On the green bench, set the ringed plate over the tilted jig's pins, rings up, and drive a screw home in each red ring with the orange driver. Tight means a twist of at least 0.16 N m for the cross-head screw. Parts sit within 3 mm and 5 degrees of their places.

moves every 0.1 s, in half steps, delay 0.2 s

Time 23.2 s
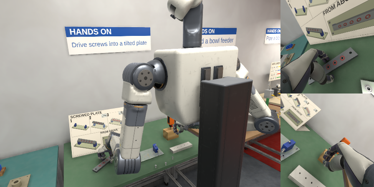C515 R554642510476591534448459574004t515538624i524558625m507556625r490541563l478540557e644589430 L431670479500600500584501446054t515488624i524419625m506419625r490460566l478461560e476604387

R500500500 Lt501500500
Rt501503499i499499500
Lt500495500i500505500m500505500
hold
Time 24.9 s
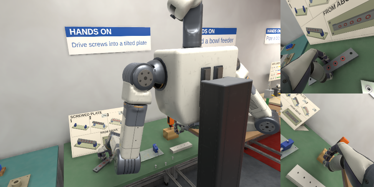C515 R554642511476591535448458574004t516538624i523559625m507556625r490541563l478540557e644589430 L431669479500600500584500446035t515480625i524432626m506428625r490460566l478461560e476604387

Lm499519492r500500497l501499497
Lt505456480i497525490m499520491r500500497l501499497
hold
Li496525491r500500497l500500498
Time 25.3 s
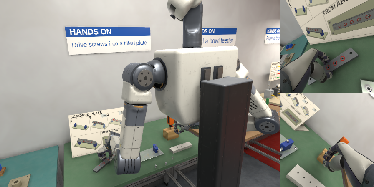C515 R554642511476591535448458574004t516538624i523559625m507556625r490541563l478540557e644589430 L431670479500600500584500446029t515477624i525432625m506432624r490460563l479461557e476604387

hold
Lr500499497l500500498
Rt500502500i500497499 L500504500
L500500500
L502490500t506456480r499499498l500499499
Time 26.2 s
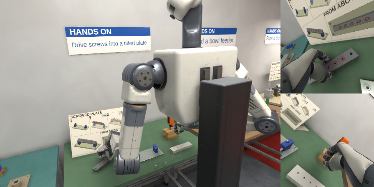C515 R554643511476591534448458574004t516538625i524558625m507556625r490541563l478540557e644589430 L431666479500600500584500446029t514477624i525433626m505432624r490458556l478459552e476604387

Rt500501500i499500500l501500501 L576430491511518511500
Ri499499500 L590436492513522513500
Rt500503499i499498499 L602448493515524513500
Ri500498499 L604454495517524513500e537490445
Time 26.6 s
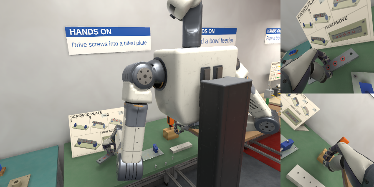C515 R554643511476591535448458574004t515537625i524558626m507556625r490541563l479540557e644589430 L443653478494600507578509439029t514477624i525433626m505432624r490457556l478458551e479603379

L608462495515522513500e516488448
L608468497515522515500e514488455
Rm500499500 L612478498517524515500e529488461
Rr500500499l500500499 L611488502517526515500e525490470
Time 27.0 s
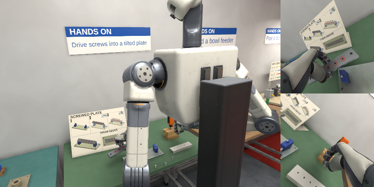C515 R554643511476591535448458574004t515538624i524558625m507556625r490541564l479540558e644589430 L463644477487597519566523429029t514477624i525433626m505432624r490457556l478458551e486602368

L603502507517526515500i495526490m500520492e508494481
Rm500498499 L589518512517526515500e505498492
L570532518515524513500
L550538520513520509500e499504512
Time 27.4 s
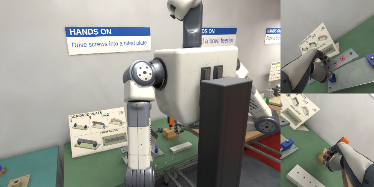C515 R554643511476591535448458574004t515538624i524558625m507556626r490541563l479540557e644589430 L484643478481593533550538422029t514477624i523432626m505432624r490457556l478458551e490600362

L530534518508514505500e482506520
L513526513504508504500e475506518
L503514508e487504513
Le494502505
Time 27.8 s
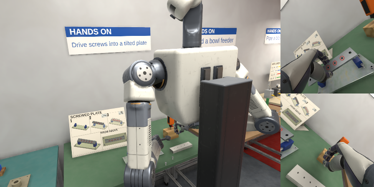C515 R554643511476591535448458574003t515538624i524558625m507555625r490541563l479540557e644589430 L493650482480589542538547420029t515477624i522432626m505432625r490457556l478458551e490600363

hold
hold
hold
hold
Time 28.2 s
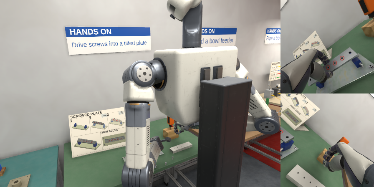C515 R554643511476591535448458574003t515538624i524558625m507555625r490541563l479540557e644589430 L493651483480588543537547420029t515477624i522432626m505432625r490457556l478458551e488601365

hold
L500500500
L500502500
L498504502500502500500t504456480i499526490
L499506506498504500500
L499508506
L499510506
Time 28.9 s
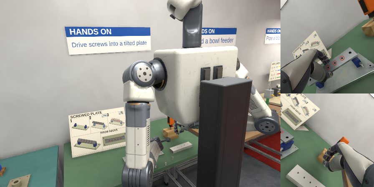C515 R554643511476591535448458574003t515538624i524558625m507555625r490541563l479540557e644589430 L493652483480588543537547420029t514477624i522432626m505432625r490457556l478458551e488601365

L498510504
L498510504
L500498500t509456480i496524491
L500498498
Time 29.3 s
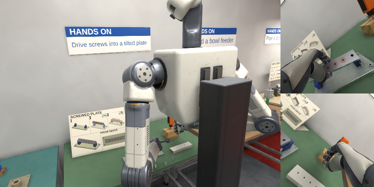C515 R554643511476591535448458574003t515538624i524558625m507555625r490541563l479540557e644589430 L493653485481589542536546419029t511477624i525434625m506432625r490457556l478458551e487602367

hold
hold
hold
hold
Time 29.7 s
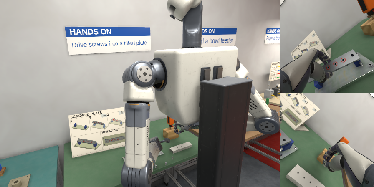C515 R554643511476591535448458574003t515538624i524558625m507555625r490541563l479540557e644589430 L492653485481589542536546419029t512477624i526434625m506432625r490457556l478458551e488602366

L502496498
L502492498t509455479i494524490m499521491
L504490496
L502490496
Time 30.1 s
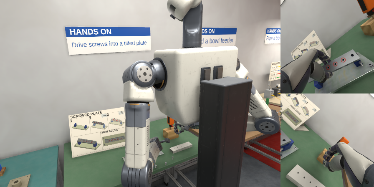C515 R554642511476591535448458574003t515538624i524558625m507555625r490541563l479540557e644589430 L493653484481589542536546419029t512477624i526434625m506432625r490457556l478458551e488601366

L502492496
hold
hold
hold
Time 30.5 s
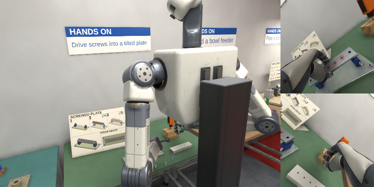C515 R554643511476591535448458574003t515538624i524558625m507555625r490541563l479540557e644589430 L493652484481589542536546419029t516477624i521433625m505433625r490457556l478458551e488601365

hold
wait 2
L500500500498502502500t504455479m500519491
L500502502498504502500
L498504502498504504500
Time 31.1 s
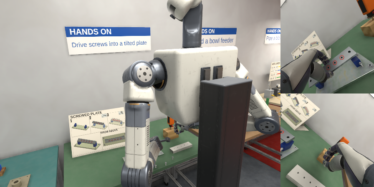C515 R554643511476591535448458574003t515538624i524558625m507555625r490541563l479540557e644589430 L493652484481589542536546419029t516477624i521433625m505433625r490457556l478458551e488601365

L498506504498504504500
L498508504498504502500
L498508504
L498508504t503455479
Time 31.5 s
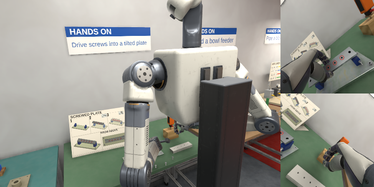C515 R554643511476591535448458574003t515538624i524558625m507555625r490541563l479540557e644589430 L493653484480589541532546417029t516477624i521433625m505433625r490457556l478458551e487601366

L498508504
L498508504
L498508504
L498508504
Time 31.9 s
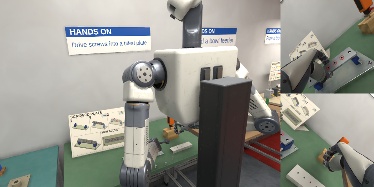C515 R554643511476591535448458574003t515538624i524558625m507555625r490541563l479540557e644589430 L492655485480589541532545417029t515477624i521433625m505433625r490457556l478458551e486602367

L498508504t502455480
L498508504
L498506504
hold
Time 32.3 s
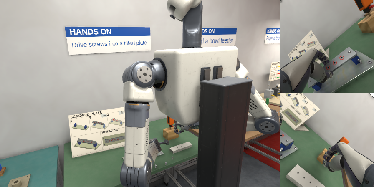C515 R554643511476591535448458574003t515538624i524558625m507555625r490541563l479540557e644589430 L492657486480589541532546417029t515477624i521433625m505433625r490457556l478458551e486602369

L500498500
hold
hold
hold
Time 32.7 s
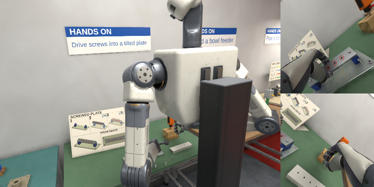C515 R554642511476591535448458574003t515538624i524558625m507555625r490541563l479540557e644589430 L492657486480589541532546417029t514477624i521433625m505433624r490457556l478458551e487602369

hold
Lt501455480m501518492
L500500500t501459483i500524491m501517493
Lt499480495i500510497m500508497
Lt500501500i499500500m499500500
Lt500502500i498497500m499497500
Lt500504499i499495500m499495500
